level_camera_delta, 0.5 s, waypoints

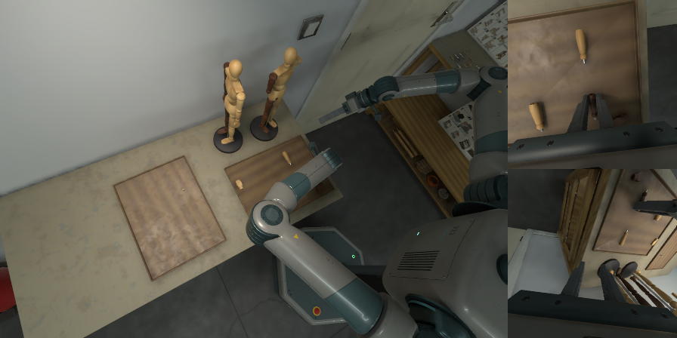R 435 894 583, -54 84 -2, -68 -46 -57, 37. L 357 1007 339, -3 100 5, 88 0 48, 18. Base. Camera 1028, 13 93 35, 99 -14 0

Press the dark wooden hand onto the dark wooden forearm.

R494476451489522485494 L500458499500500500482 B500500500
